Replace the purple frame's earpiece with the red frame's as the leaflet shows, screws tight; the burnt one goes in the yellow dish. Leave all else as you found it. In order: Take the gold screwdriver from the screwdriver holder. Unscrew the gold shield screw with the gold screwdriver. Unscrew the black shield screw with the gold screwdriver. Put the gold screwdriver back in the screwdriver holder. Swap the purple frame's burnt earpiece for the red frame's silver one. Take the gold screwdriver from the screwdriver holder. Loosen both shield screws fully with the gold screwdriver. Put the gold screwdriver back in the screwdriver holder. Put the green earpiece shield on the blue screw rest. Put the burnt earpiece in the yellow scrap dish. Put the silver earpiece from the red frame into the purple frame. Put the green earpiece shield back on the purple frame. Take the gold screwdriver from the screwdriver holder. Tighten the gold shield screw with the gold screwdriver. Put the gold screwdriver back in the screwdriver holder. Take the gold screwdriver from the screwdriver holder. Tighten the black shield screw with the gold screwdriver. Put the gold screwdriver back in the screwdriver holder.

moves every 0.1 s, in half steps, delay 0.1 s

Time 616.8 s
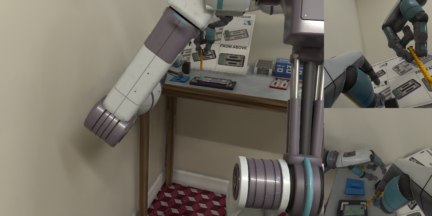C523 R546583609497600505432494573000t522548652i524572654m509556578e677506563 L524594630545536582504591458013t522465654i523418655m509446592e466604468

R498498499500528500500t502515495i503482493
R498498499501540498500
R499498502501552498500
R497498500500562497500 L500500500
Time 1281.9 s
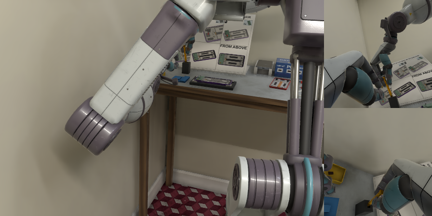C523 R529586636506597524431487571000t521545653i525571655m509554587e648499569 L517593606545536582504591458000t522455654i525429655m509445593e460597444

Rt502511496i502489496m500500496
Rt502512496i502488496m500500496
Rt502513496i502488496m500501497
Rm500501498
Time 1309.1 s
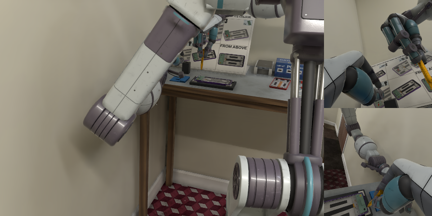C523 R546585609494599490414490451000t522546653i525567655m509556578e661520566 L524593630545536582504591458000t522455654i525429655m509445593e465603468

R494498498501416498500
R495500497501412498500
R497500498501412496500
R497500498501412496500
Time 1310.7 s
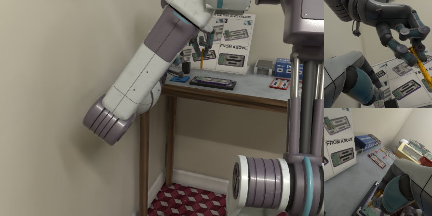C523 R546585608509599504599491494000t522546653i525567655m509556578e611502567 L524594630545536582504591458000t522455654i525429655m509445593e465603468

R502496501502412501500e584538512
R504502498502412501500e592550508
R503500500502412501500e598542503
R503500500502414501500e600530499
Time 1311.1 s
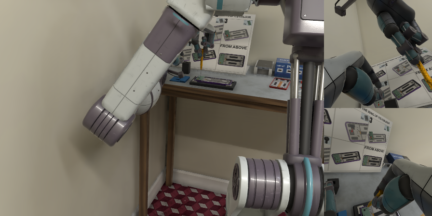C523 R546584608505600509582491556000t522546653i525567655m509556578e628511569 L524593630545536582504591458000t522455654i525429655m509445593e465603468

R503500500503414502500e604506497
R503500500502412504500
R503498500500412503500
R503498500500412503500e611492485
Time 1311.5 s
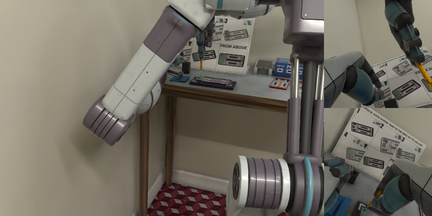C523 R546585609499599510532491594000t522546653i525567655m509556578e648512569 L524593630545536582504591458000t522455654i525429655m509445593e465603468

R502498501499412504500
R503500502499412504500
R502496504499412504500
R503500500499420504500
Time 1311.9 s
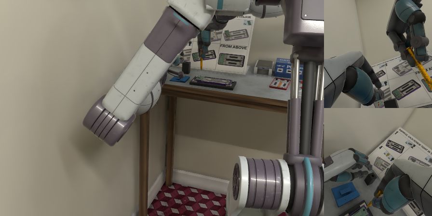C523 R546585609494600507469491595000t522546653i525567655m509556578e668508565 L524593630545536582504591458000t522455654i525429655m509445593e465603468

R502498501498430506500
R500498503497442505500
R499498504498452503500
R499496502499464504500
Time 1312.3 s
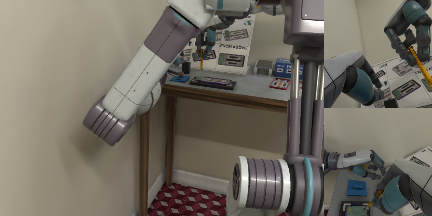C523 R546585609491600502428492569000t522546653i525567655m509556578e677502563 L524593630545536582504591458000t522455654i525429655m509445593e465603468

R500498500498476503500
R502502501499490502500
R499502502499502502500
R500504500499508502500
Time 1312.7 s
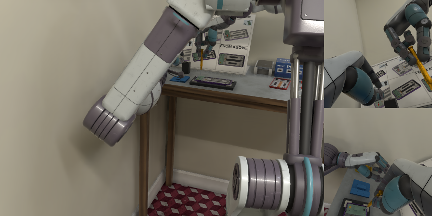C523 R546585609489599501419491558000t522546653i525567655m509556578e678498562 L524593630545536582504591458000t522455654i525429655m509445593e465603468

R500504500500508500500
hold
R500500500500502500500
hold
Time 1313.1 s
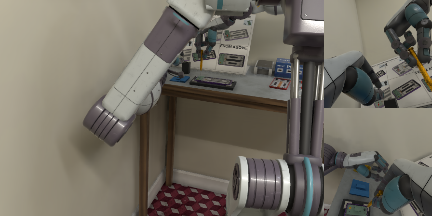C523 R546585609489599501422491562000t522546653i525567655m509556578e678499562 L524593630545536582504591458000t522455654i525429655m509445593e465603468

hold
R501500498
hold
R501500498
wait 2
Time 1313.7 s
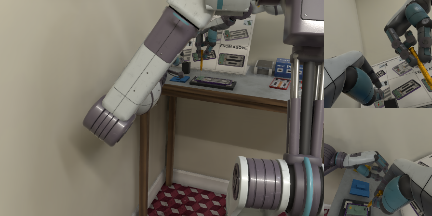C523 R546585609489599501422491562000t522546653i525567655m509556578e678499562 L524593630545536582504591458000t522455654i525429655m509445593e465603468

hold
R498500499
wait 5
R499498502
hold
R500500500
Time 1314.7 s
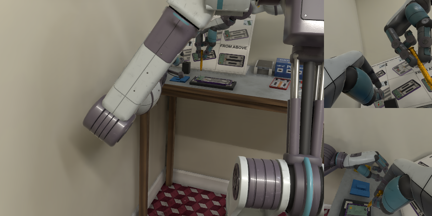C523 R546585609489599501422491562000t522546653i525567655m509556578e678499562 L524593630545536582504591458000t522455654i525429655m509445593e465603468

hold
hold
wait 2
R500502500
R500504500
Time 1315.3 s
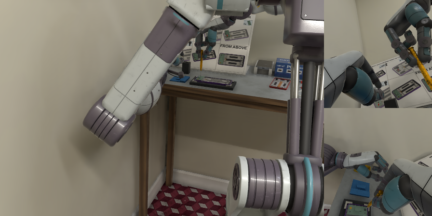C523 R546585609489599501422491562000t522546653i525567655m509556578e678499562 L524593630545536582504591458000t522455654i525429655m509445593e465603468

R500504500
R500504500
hold
hold
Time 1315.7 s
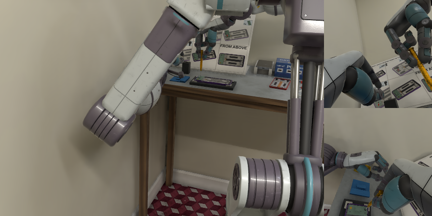C523 R545586609489599501422491562000t522546653i525567655m509556578e678500562 L524593630545536582504591458000t522455654i525429655m509445593e465603468

R500504500500504500500
R502504501499508502500
R503504500499514502500
R503504500499518502500
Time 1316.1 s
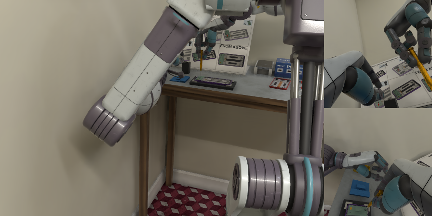C523 R545586609488599501424490564000t522546653i525567655m509556578e678501562 L524593630545536582504591458000t522455654i525429655m509445593e465603468

R501504498499522502500
R500504500499524502500t502518494
R500504500499526502500
R500504500499526502500
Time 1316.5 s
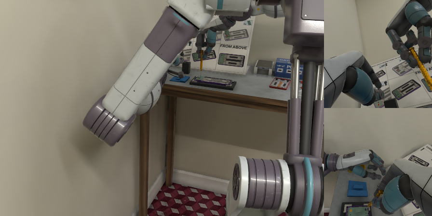C523 R546586609487599502435490575000t522546653i525567655m509556578e679505562 L524593630545536582504591458000t522455654i525429655m509445593e465603468

R501504498500526500500
R500504500501524498500
R498504499501524498500
R500504497500526500500
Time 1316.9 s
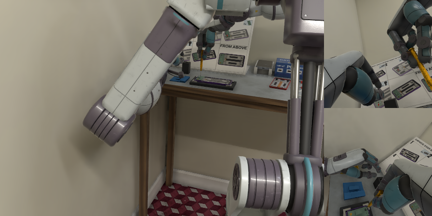C523 R546586609487599504450490586000t521546653i525567655m509556578e678510562 L524593630545536582504591458000t522455654i525429655m509445593e465603468

R500504497500526500500
R498504499500526500500
R498504499501526498500e475504507
R498504499501526498500
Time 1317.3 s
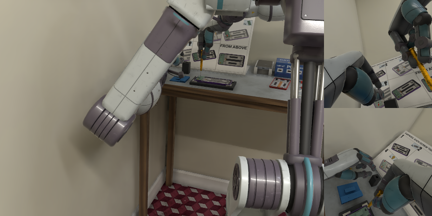C523 R546586608487599506467490594000t521546653i525567655m509556578e675513563 L524593630545536582504591458000t522455654i525429655m509445593e465603468

R498504499501524498500
R498504499498524499500
R500504500500526497500
R498504499501526498500
